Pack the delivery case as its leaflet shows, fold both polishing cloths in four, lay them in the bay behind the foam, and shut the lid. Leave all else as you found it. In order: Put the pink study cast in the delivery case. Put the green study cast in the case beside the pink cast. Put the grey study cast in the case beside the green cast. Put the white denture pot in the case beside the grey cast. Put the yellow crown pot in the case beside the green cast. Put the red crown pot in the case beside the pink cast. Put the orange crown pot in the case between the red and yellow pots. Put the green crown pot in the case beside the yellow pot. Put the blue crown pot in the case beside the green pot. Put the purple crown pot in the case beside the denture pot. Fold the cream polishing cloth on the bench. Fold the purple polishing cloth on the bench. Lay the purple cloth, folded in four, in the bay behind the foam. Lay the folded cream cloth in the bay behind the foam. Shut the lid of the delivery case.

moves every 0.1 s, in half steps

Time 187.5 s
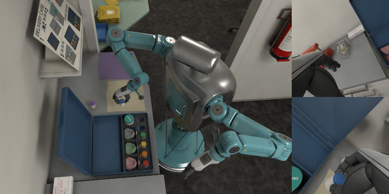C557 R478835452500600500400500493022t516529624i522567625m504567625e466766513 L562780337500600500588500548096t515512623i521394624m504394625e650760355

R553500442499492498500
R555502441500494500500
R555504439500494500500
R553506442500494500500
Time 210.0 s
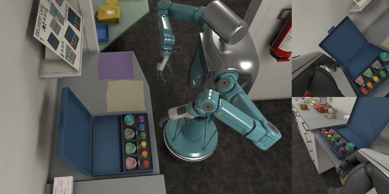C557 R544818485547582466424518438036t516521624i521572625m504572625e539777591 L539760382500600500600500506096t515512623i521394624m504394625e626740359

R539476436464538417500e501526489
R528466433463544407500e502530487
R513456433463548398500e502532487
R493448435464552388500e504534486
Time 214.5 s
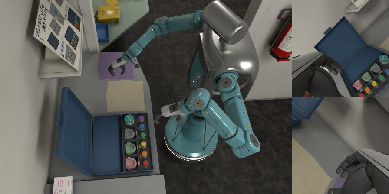C557 R466837507495600499401495484036t516521624i521572625m504572625e536794571 L531767389500600500600500504073t515497624i521410625m504409625e607755354

R487510498499500498500 L445554552500502500500t500486500i500512500m500512500
R489510497 L445554552500502500500t500487500i500511500m500512500
R489510497 L443554553t500489500i500510500m500511500
R489510497502500499500 L442554551500502500500i500505499m500503499
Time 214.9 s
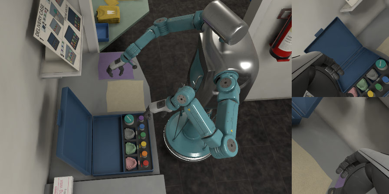C557 R463839506496600499401496484036t516521624i521572625m504572625e535794568 L519778401501600500600499503043t515482624i521424626m504424625e589766357

R489510497 L444554550t500502500i500502500m500501500
R491510497 L447556552499504502500t500499500i500502500m500502500
R491512499 L449556551t501490498i500507499m500505499
R491512499 L449556551t500498500i500501500m500501500
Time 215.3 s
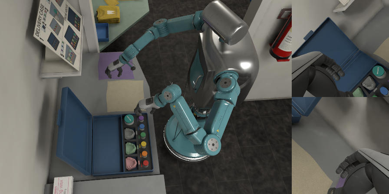C557 R461841506496600500401496484036t516521624i521572625m504572625e535794566 L508790412500600500600500501035t515478624i521429625m504427625e575775363

R489512499 L449556551500502500500t500494499i500504500m500502500
R491512499 L449556551t499504501i500497501m500499501e456530534
R493514498 L451556551501502502500
R493514498 L451556552501502502500
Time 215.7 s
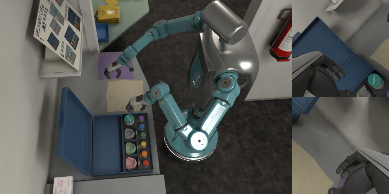C557 R459844505496600500401496484036t516521624i521572625m504572625e535794564 L497802423501600500600499500034t515477624i521429626m504428625e565782371

R494514500499500498500 L452556554501502502500e463542549
R494514500 L450556557501502502500e465542550
R493514498 L452558556501502502500
R496514499 L454558556499502504500
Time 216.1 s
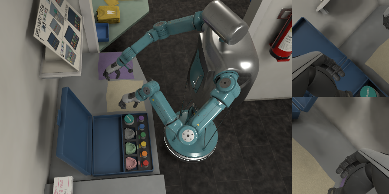C557 R458847505497600499401497484036t516521624i521572625m504572625e535795562 L487814435500600500600500498036t515479625i521428626m504427625e557790382

R496514499 L456558553499502504500
R496514501 L457562551501502502500
R496514499 L454564548501502502500
R496516499 L453566544
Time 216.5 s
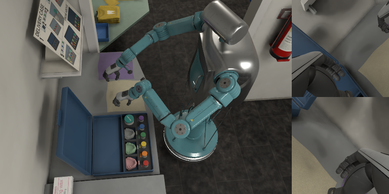C557 R457850505497600499401497484036t516521624i521572625m504572625e535796561 L477827446499600500600501497036t515479625i521428626m504427625e552796393

R498516499 L452566540501502504500
R498516499 L452570535
R498516501 L453574531
R498514501 L455578524
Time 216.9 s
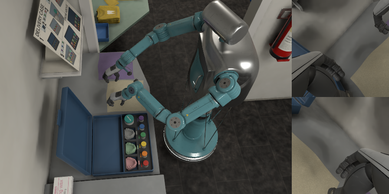C557 R456854505497600499401497484036t516521624i521572625m504572625e535797559 L467842454498600500600502496036t515479625i521428626m504427625e548800405

R498514501 L457576517
R499512498 L466562510
R499508498 L476544505
L488522502
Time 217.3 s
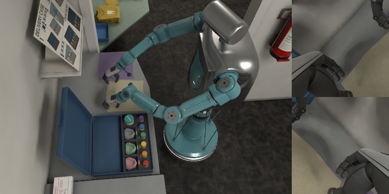C557 R456856505497600499401497484036t516521624i521572625m504572625e535798558 L460854457498600500600502496036t515479625i521428626m504427625e546802415

hold
hold
hold
R500502500 L500502500
R501508502 L500508500
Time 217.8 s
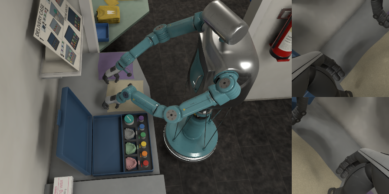C557 R456856505497600499401497484036t516521624i521572625m504572625e535798558 L459856457498600500600502496036t515479625i521428626m504427625e546802415

R502516501 L502516499
R502520499 L502520499
R502520499 L502520499
R500516500 L500514500
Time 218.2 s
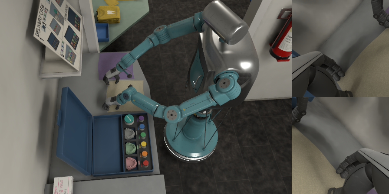C557 R456860505497600499401497484036t516521624i521572625m504572625e536799557 L460860457498600500600502496036t515479625i521428626m504427625e547803416

R500510500 L500510500
R500510500 L500508500
Rt500501500 Lt501500500
R501508502 L499510498
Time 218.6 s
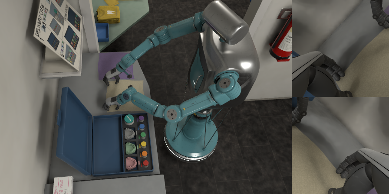C557 R456860505497600499401497483036t515521624i521572625m504572625e536799556 L460860457497600500600503496036t514479624i521428626m504427625e547803417

R501508502502500499500
hold
L499508498t502499500
hold
hold
Rt500500501 Lt502499500
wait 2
Lt503499500
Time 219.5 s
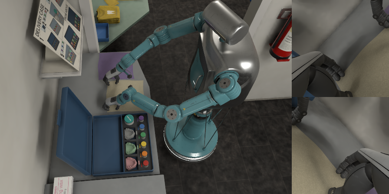C557 R456860505497600500401497483035t515522625i521572625m504572625e536799556 L460860457498600500600502496036t515479624i521428626m504427625e546803417

hold
R499508502499500498500 L499508498499500498500
R499508502501500496500t501499500 L499508498498500494500
hold
L500508500
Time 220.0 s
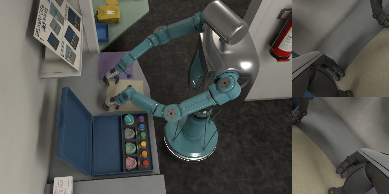C557 R456860505500600500401500483036t515522625i521572625m504572625e536798555 L460860457500600500600500496035t517478624i521428625m504428625e546802418

hold
R498508501t500499500 Lt500500501
hold
Lt499500501
R501508502t500500499
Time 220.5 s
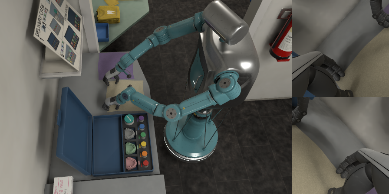C557 R456860505500600500401500483036t515521625i521572625m504572625e535798555 L460860457500600500600500496035t516478625i521428626m504428625e546802418

Lt499501500
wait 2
R501508502t500501500i500498500m501498500 Lt499496500i500504500m500503500
R502508501t500504501i500495500m500495500 L504510499t499494500i500506500m500505500
R507508502 L508510498499500498500m500505500
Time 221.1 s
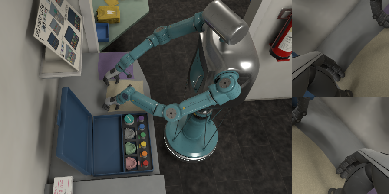C557 R456860505499600500401499483034t515521624i521570625m504570625e536799555 L460860457500600500600500496031t515477625i521430626m504430625e546802418

R509510503i500495500m500496500 L510508497t500493500i500506500m500505500
R509510501t500504500i500495500m500495500 L508508498t500494500i500506500m500505500
R509510501t500504500i500495500 L508510498t500494500i500506500m500505500
R509510501t500504500i500495500m500495500 L510510497t500493500i500507500m500505500
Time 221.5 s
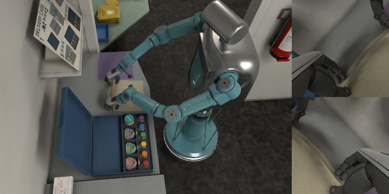C557 R458860505499600500401499483022t514527624i521564625m504564625e536799557 L461860457500600500600500496018t515470625i521437626m504436625e547803417

R509508503t501503500i500495500m500495500 L510510497t500493500i500507500m500505500
R509510503t501503500i500495500m500495500 L510510497t500493499i500507499m500505500
R509510503t501503500i500494500m500495500 L510510499t500493499i500507499m500505500
R509510503i500494500m500495500 L510510497t500493500i500507500m500505500
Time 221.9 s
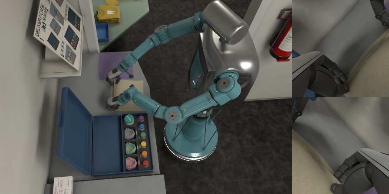C557 R459860505499600500401499483011t515532624i521559626m504558625e537800558 L463860457500600500600500496004t514463625i521445626m504442625e548804415

Rt500503500i500494499m500495500 L505508496t501495500m500505500
R505510503t500503500i500493499m500495500 L503510497499500498500t501493500i500503500m500506500
Rt500503501i500494500m500495500 Lt500492499i500501499m500506500
Rt500503500m500495500 L503510497t500496499i500501499m500506499
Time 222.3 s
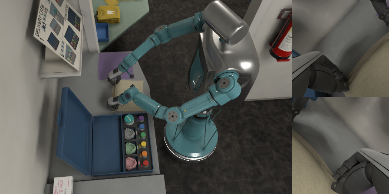C557 R460860505499600500401499483002t515535624i522552626m504552625e537800559 L464860457500600500600500496000t515460626i522446627m504447627e548804415

Rt500504500i500495499m500495500 Lt501493498i499507498m500504499
Rt500506500m500495500 L503510497t501488497i499510497m500505498
Rt501503499i499497499m500499499 Lt502483495i499512496m500506497
Rt501509498i499493498m501497499
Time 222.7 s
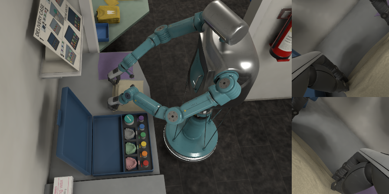C557 R460860505499600500401499483000t515535625i522551626m504549626e537800559 L464860457500600500600500496000t515460626i522448626m504449626e548804415

Rt501513496i498490496m501495497
Lt501483495
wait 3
R503506503 L503504497
R503500503 L504500499
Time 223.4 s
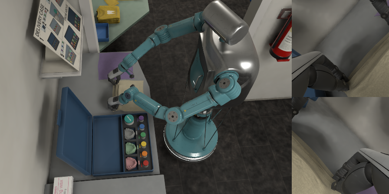C557 R460860505499600500401499483000t514536625i521550626m504549626e537800559 L464860457500600500600500496000t515460626i522448626m503450626e548804414

R506492505 L506492498
R509484503 L510486497501500502500
R511480503499502502500 L512482498501500504500
R515482502499502504500 L514484498499500504500
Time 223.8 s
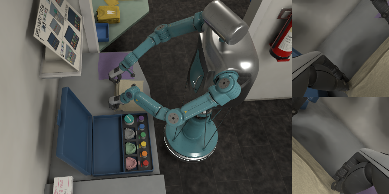C557 R462857505499600500401499484000t514536625i521550626m504550626e538800562 L466857457499600500600501496000t515460626i522448626m503450626e549805412

R518486503500500506500 L516486499500500506500
R518488503499500509500 L519488500500500508500
R514492504498500507500 L515492500500500508500
R511496503499500504500 L511496501500500506500
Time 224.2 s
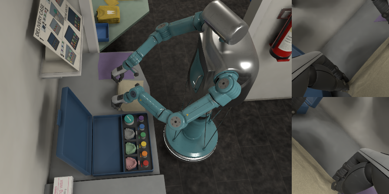C557 R466855505493600499402493484000t514536625i521550626m504550626e540802566 L469855457494600501600506496000t515460626i522448626m503450626e552807408

L504498501
L502500499
hold
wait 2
R502492501 L502492499
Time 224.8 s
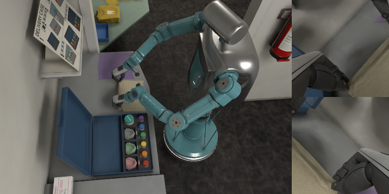C557 R466855506492600499402492484000t514536625i521550626m504550626e540802567 L470854458492600500600508496000t515460626i522448626m503450626e553807407

R504482501499500502500 L506482500501500502500
R511472501499500504500 L511472501499500504500
R517468501500500506500 L517470501500500506500
R521468502499500509500 L521468502500500508500
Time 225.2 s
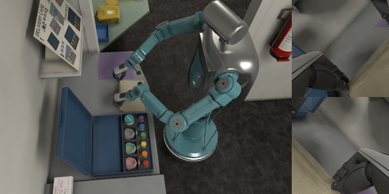C557 R468849506489599498402489484000t514536625i521550626m504550626e541802570 L472849458490599500599510496000t515460626i522448626m503450626e554807405

R526470503499500511500 L526470503501500510500
R530474503497500511500 L530474501500500513500
R534478502498500513500e515502529 L534478500500500513500
R536484502498500513500 L536484502500500515500
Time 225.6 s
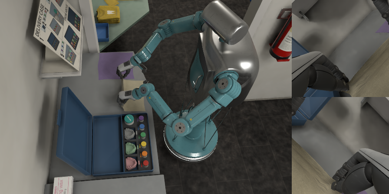C557 R474843506480598497403480484000t514536625i521550626m504550626e544803576 L478843458481598501598519496000t515460626i522448626m503451626e558809400

R536490502498500515500 L536490502501500516500e527512477
R534498502496500516500 L534500502501500516500
R532506503497500518500 L532506503501500516500
R530512503497500518500 L530512503499500517500
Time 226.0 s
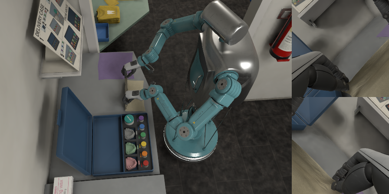C557 R481842506469595495406468485000t514536625i521550626m504550626e549806580 L484843458469595502595531496000t515460626i522449626m503451626e564812396

R530516503497500518500 L528516502500500519500
R528516502497500518500 L527518500501500518500
R527518500497500518500 L529520500501500516500
R528520502497500518500 L528520502501500516500
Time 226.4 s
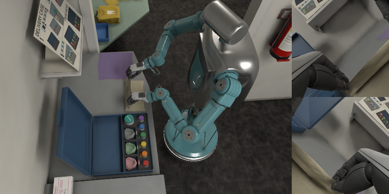C557 R487845507457590493411456486000t514536625i521550626m504550626e556811583 L490846459457590502590543496000t515460626i522449626m503451626e572817394

R526524504497500518500 L526522503501500516500
R526526503497500518500 L526524503500500519500
R525526501496500516500 L525524501499500517500
R521522502498500513500e520512502 L521522500500500515500e524510497
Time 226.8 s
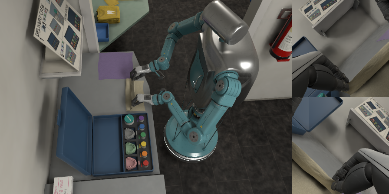C557 R492850507446584491417445487000t514536625i521550626m504550626e563816584 L495850459446584502584554496000t515460626i522449626m503451626e580821394

R513516502499500509500 L515516500501500510500e516504497
R506508500499500504500 L506508500m501504498
R502502499
hold
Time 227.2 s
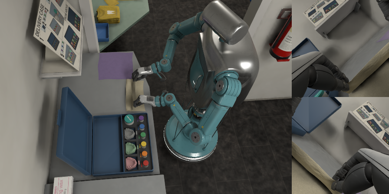C557 R494852507442581490420442487000t514536625i521550626m504550626e565817584 L497852459442581503581558496000t515460626i522449626m504451626e583822394

hold
L500500500
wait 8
R504504501501500502500 L504504501501500502500
R509508501499500504500 L509508501499500504500
R513512500500500506500 L513514502500500506500
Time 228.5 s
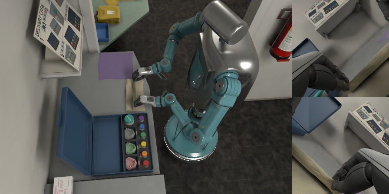C557 R494853507441580490421440487000t514536625i521550626m504550626e565817584 L498853459441581503580559496000t515460626i522449626m504451626e584822394

R515516502500500508500 L515516502500500508500
R517518501500500506500 L517518501500500506500
R517518501497498505500 L517518501500500506500
R513514500499500504500 L513514500
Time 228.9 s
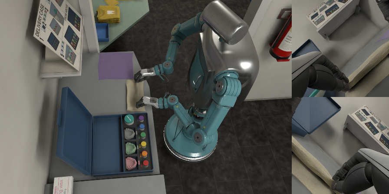C557 R498856507438577489424437487000t514536625i521550626m504549626e569819584 L501856460437577502577563496000t515460626i522449626m504451626e587824395

R507510502 L508508500
L504506501
hold
L500500500
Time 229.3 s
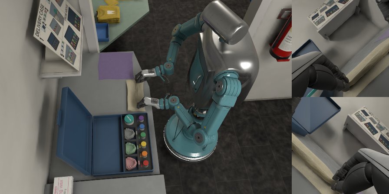C557 R498857507437577490424436488000t514536625i521550626m504549626e570820584 L502858460436577503577564496000t515460626i522449626m504451626e588824395

hold
R500500500
hold
R502498499t502511497i500493497m500497498 Lt501486496i498508497m500502499
R502496499t501503498i500502499m500505499 L500496500t500496498i499497500m500494499
R502494501t501494499i500514501m500512499 L502494499t500509498i499488500m500487500
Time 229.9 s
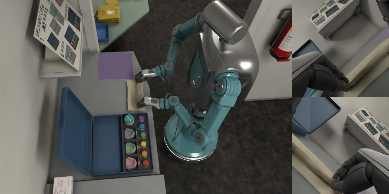C557 R499857507437577490424436488000t515536625i521551625m504551626e570820584 L502857460436577503577564496000t515461626i522449626m504450625e588824395

R501494502t501490500i500516501m500513500 L502494499t501512498i500485501m500487500
R500496500i500514500m500513500 Lt501514498i500488498m500488500
Rm500507500 L500498500t500508499i500492499m500493500
Ri500502499 Lt500503500
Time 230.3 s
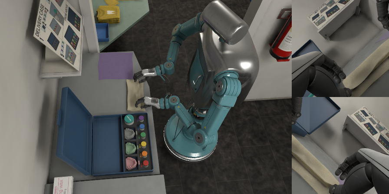C557 R499856508437577490424436488025t515527625i521567625m504566625e570820584 L502856460436577503577564496024t515473624i521434625m504434625e588824394

hold
hold
hold
R504494499500498492500 L504496501500500494500
R508490500501498483500 L506492500501500483500
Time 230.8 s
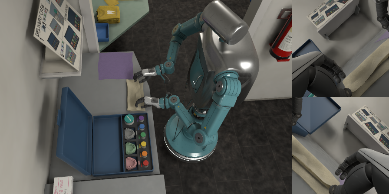C557 R499856507438578490423438487025t516526625i521567625m504567625e569819585 L503856460438578503578562496025t515474624i521433625m504433625e588824394

R506490498504498474500 L502488501500502473500
R503492497505498469500 L497490503498502467500
R498492494507496467500 L492490507498504465500
R499492490508492464500e457474496 L491492513498508465500e449478499
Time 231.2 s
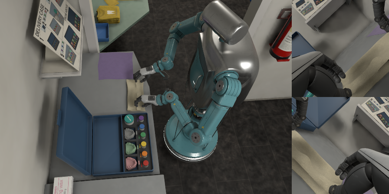C557 R501854507459591492411459483025t516526625i521567625m504567625e565816585 L503854461459591503591541494025t515474624i521433625m504433625e583821393

R498494486508490464500e453472491 L493492517498510465500
R499496482508490466500e457476488 L493494517498510465500
R498498486506492473500 L492496515498510471500
R498496488503492482500 L493498512499508482500
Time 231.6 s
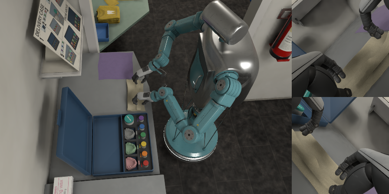C557 R501854503480598495405480475025t516526625i521567625m504567625e556811583 L502854464480598503597520486025t515474624i521433625m504433625e572817395

R498498494501496491500 L498498507500504492500
hold
L500500500
hold
R500502500t500498499i500502500m500503500 L500500500499500498500t500502500i500498500m500497500
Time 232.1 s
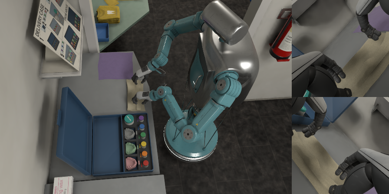C557 R501854503483598495405482474025t516526625i521567625m504567625e555811582 L502854465482598503597518485025t515474624i521433625m504433625e571816395

R500504500503498495500t500492499i500508500m500508500 L498504501498502494500t500508500i500492500m500492500
R497506497505496488500t500487500i500513500m500513500 L497506503498504488500t500513500i500487500m500487500
R494510494507494481500t500488500i500512500m500512500 L495510504497506482500t500513500i500488500m500488500
R494512494508494477500 L493512504495506476500t500508500
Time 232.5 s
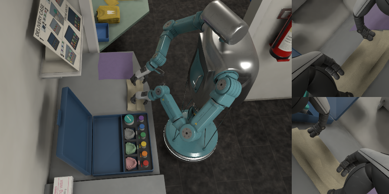C557 R501855503491600497405490471048t515515624i521578625m504579625e552809581 L502855465490600502598510482048t515485624i521421625m504421625e568815396

R496514493508492477500 L494514506494506475500
R496514493508492477500 L494514508495508476500
R496510495507494481500 L495510506496506480500
R497506497504496486500 L497506503498504486500
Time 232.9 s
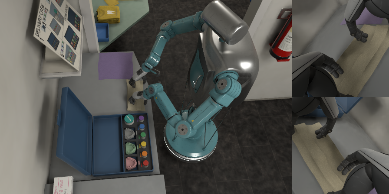C557 R500858501507600503406507466054t515512624i521581625m504582625e548807577 L501858466507600498597492478055t515488624i521419625m504418625e562813400

hold
hold
hold
R497498505500502500500 L500500494500498500500
